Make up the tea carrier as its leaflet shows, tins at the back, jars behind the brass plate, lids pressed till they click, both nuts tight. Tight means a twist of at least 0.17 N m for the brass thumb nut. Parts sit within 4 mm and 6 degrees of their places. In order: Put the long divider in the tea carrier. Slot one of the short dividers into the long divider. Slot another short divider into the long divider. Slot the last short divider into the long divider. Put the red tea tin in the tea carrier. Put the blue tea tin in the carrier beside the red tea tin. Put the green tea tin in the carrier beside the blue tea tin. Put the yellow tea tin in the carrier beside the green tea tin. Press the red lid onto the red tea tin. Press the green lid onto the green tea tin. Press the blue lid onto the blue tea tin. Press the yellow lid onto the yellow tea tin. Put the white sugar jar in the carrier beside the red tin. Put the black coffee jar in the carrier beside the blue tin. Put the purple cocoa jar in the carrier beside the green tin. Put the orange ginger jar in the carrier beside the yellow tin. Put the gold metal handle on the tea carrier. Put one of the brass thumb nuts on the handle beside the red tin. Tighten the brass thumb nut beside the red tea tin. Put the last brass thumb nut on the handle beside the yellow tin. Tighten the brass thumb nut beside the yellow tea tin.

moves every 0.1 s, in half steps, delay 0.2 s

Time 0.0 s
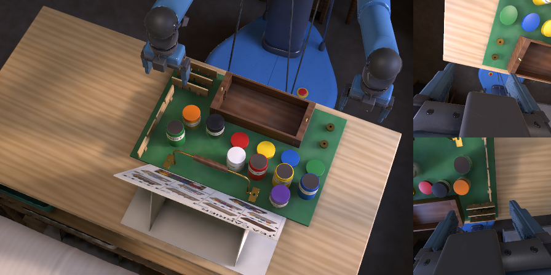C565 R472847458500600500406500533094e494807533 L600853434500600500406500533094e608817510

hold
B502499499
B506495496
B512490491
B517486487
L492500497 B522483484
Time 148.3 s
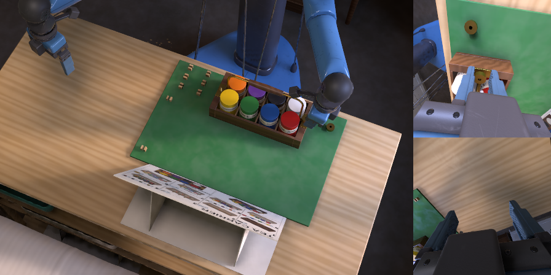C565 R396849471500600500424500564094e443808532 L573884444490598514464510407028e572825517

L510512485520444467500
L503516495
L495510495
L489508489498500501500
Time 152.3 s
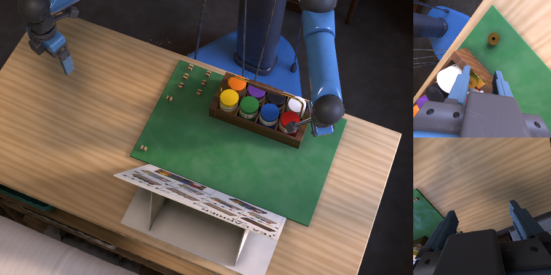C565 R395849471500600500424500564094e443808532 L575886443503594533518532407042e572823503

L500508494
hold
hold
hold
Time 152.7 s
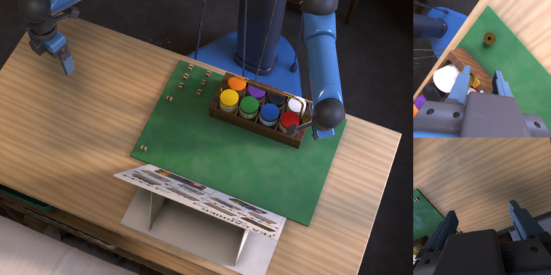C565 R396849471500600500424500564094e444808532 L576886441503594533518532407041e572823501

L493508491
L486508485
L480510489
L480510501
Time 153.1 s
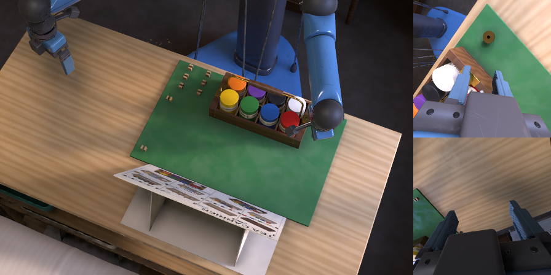C565 R396849471500600500424500564094e443808532 L575886440503594533517532407041e572823500

L486510516
L492510525
L506510529
L518510526
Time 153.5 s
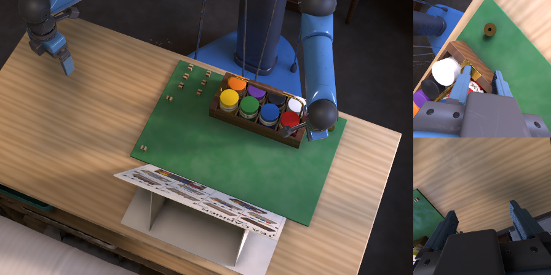C565 R395849471500600500424500564094e443808532 L571886440503595532517531407040e571823500

L525510514
L525510501
L519510486
L510510476
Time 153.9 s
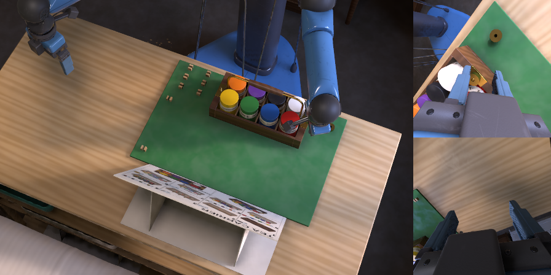C565 R395849471500600500424500565094e443808532 L574886444503595532518531407041e571824504

L497510474
L486510479
L479510491
L478508504
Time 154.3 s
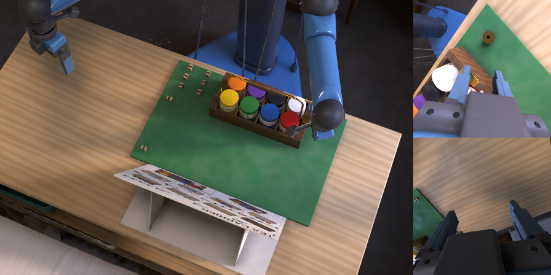C565 R396849471500600500423500564094e443808532 L575886440503594533518532407041e572822500

L486508516
L494510524
L506510529
L518510526
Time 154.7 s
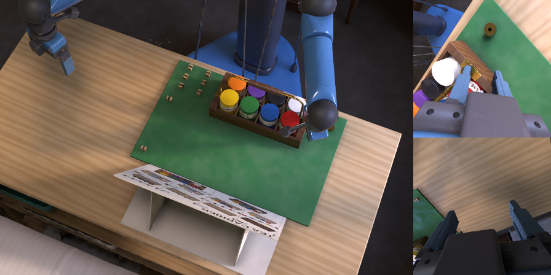C565 R396849471500600500424500564094e444808532 L571886440503595532518531407040e571823500

L525510514
L527510501
L519510486
L508510477
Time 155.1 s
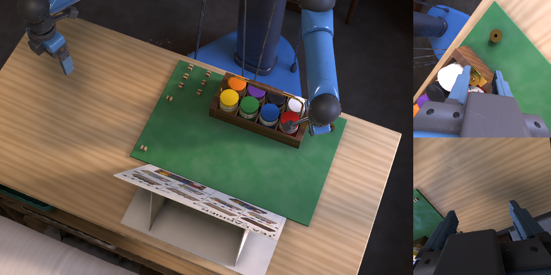C565 R395849471500600500424500565094e443808532 L574886444503595532518531407041e571824504

L497508474
L486508479
L479508491
L478508504
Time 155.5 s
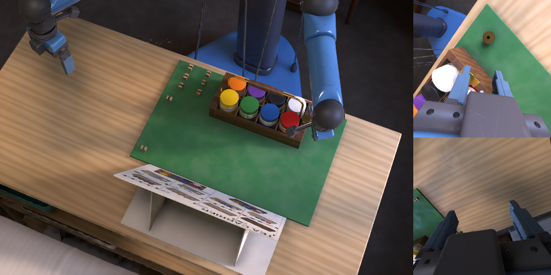C565 R396849471500600500423500564094e444808532 L575887440503594533518532407041e572822500

L486508516
L492510525
L504510528
L514510527
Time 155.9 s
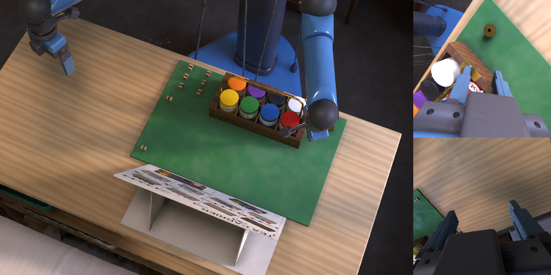C565 R396849471500600500424500564094e444808532 L572886440503595532518531407040e571823500

L521512517
L523510502
L518510491
L510510483
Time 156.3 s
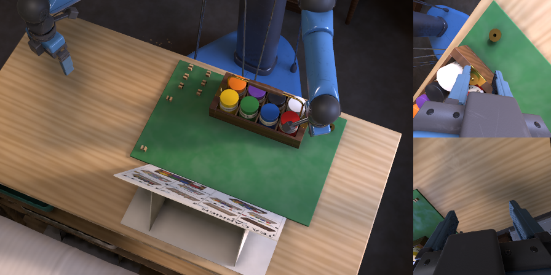C565 R395849471500600500424500565094e443808532 L574886443503595532518531407041e571823504

L506508484
L503508489
hold
hold
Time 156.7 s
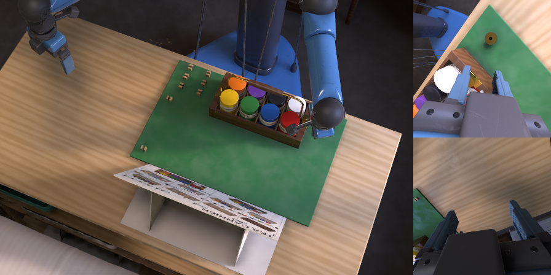C565 R396849471500600500424500564094e443808533 L575887442503594533518532407042e572823501

L501496496
L501486496494502502486
L494484508481514514500
L486486518464524529500
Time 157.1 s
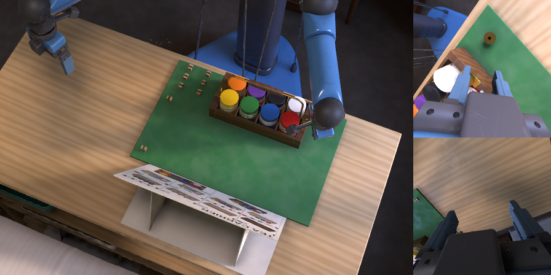C565 R396849471500600500424500564094e443808532 L575886441503595532517531407040e572823501

L484492525457528533500
L484498525460528528500
L488508516476512517500
L493518506491496507500
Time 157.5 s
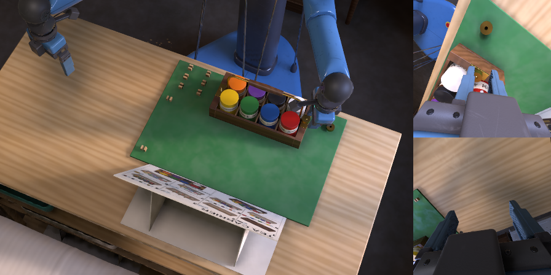C565 R396849471500600500424500564094e443808532 L573883445488599508496508400028e572825517

L498520499498490501500
L499514498500490500489
L500506500
L501500502500498500500
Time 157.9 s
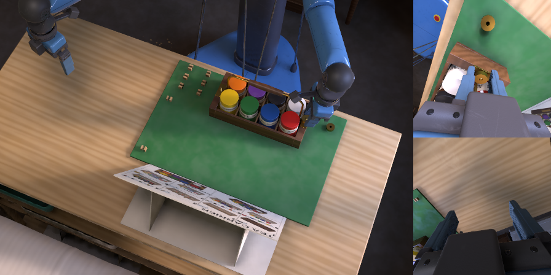C565 R396849471500600500424500564094e443808532 L571887446483599500497500400028e571826525

hold
hold
hold
L499498498500502500493
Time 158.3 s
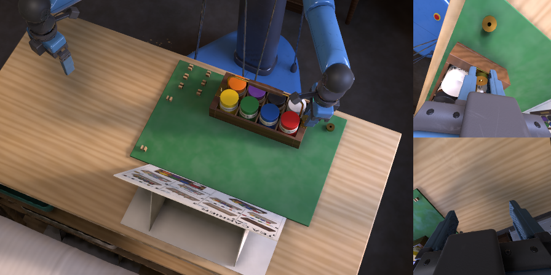C565 R396849471500600500424500564094e443808532 L571887446483598500499500400022e571826525

L499498498500516500504
L499498498500530500500
L499498496500542500500
L499498496500552500500
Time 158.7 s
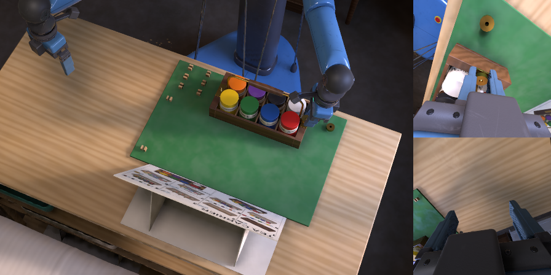C565 R396849471500600500424500564094e443808532 L571887446483598502491500400022e571826525

L499498496500558500500
L499498496498562501500
L499498496498556501500
L499498496500544500500
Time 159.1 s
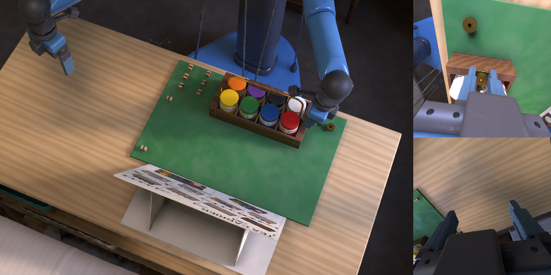C565 R396849471500600500424500564094e443808532 L571887445485598508453500412023e572826520

L498498499500524500500
L498498501500510500490
hold
hold
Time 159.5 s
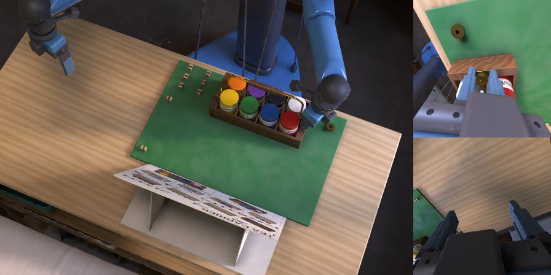C565 R396849471500600500424500564094e443808532 L571887445488599512432500427024e572826518

L500498500
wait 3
L500498500500500500514
L500498500500500500504
L500496500
L500482500
L502468499500504500500
L515474502500518500500
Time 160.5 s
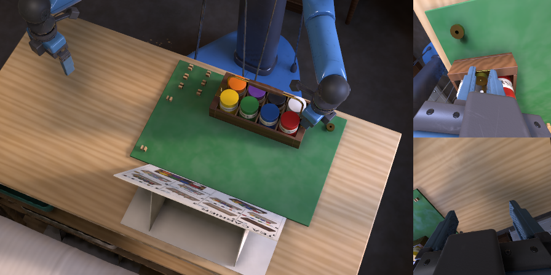C565 R396849471500600500424500564094e443808532 L571887445488599512431500427027e572826517

L530486502498536501508
L539494499498550501500
L545502498499558498500
L548510499501560498500
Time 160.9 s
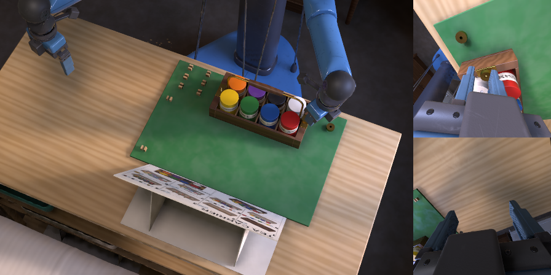C565 R396849471500600500424500564094e443808532 L575882445490599513418499442028e572825517

L548518499502560499500
L541534499502554499500
L534544501502542499500
L519542501500524500500
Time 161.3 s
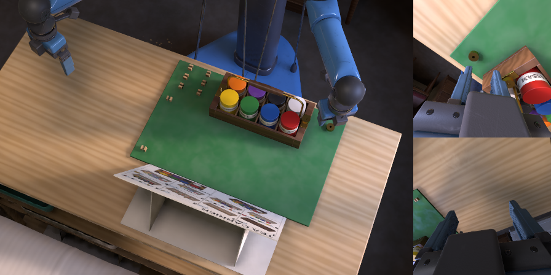C565 R396849471500600500424500564094e443808532 L586885444497599517401500484036e573825514

L506532500
L502516499500502500500
L500504500
hold
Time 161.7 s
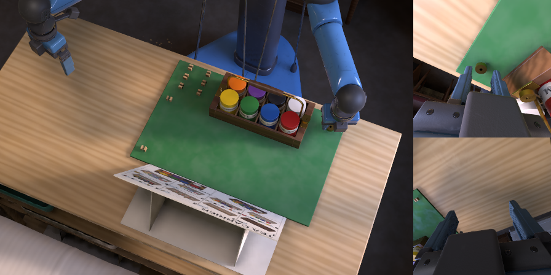C565 R396849471500600500424500564094e443808532 L589893445500598518400500500036e574825512

hold
L500516500
L502532499
L502534499
L500528500
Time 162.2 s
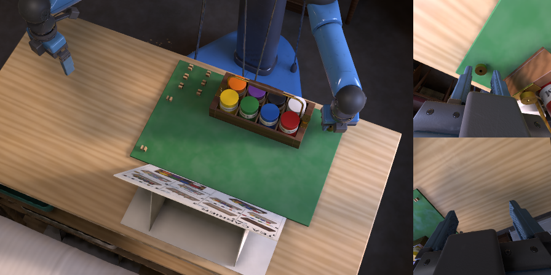C565 R396849471500600500424500564094e443808532 L589895445500598517400500500036e574825512

L500516500
hold
hold
L501500502498500499481
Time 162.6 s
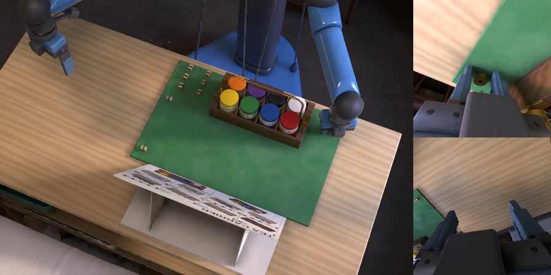C565 R396849471500600500424500564094e443808532 L589901444500598518400500500036e574825510

hold
L500500500500500500500
hold
hold
